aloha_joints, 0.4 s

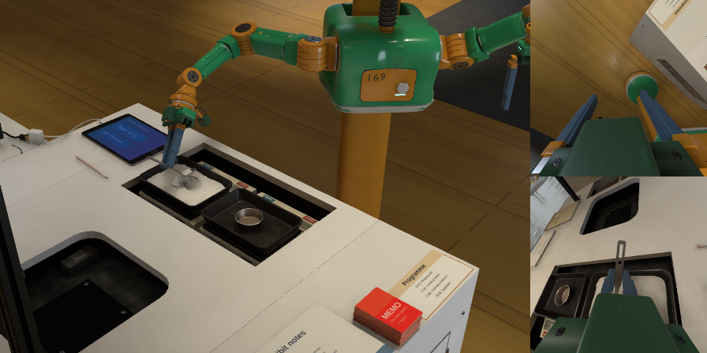R joints 94 139 -109 95 128 -31 -18, 219 -543 68, 76 -23 -60, -58 -66 -48, 13. L joints 142 45 -112 74 -59 115 -151, 346 251 278, 0 0 -100, 0 -100 0, 80. Torso joints 643. Camera 1636 -382 953, -83 4 -55, 5 100 0
[2.481, 0.782, -1.959, 1.293, -1.035, 2.012, -2.636, 1.00, 1.640, 2.430, -1.901, 1.654, 2.242, -0.549, -0.320, 0.16, 0.643]

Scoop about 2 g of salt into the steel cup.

[2.481, 0.782, -1.959, 1.293, -1.035, 2.012, -2.636, 1.00, 1.699, 2.418, -1.905, 1.568, 2.293, -0.644, -0.352, 0.10, 0.643]
